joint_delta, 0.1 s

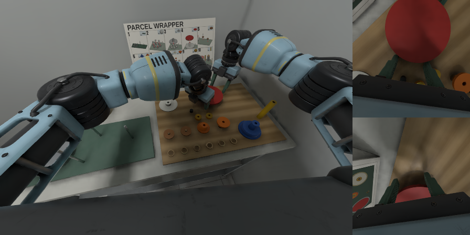R joints 117 25 -88 46 -85 91 -110, 664 -257 40, -10 12 -99, -75 -66 0, 61. L joints 116 -5 -91 67 -103 69 -154, 567 -146 38, 22 -26 -94, -75 -66 0, 60. Torso joints 350. Base. Head -5 54. Camera 206 -6 441, 58 -5 -81, -8 -100 0

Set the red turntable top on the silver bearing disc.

R493503499510498492506500 L493494497488496493495500 B500500500
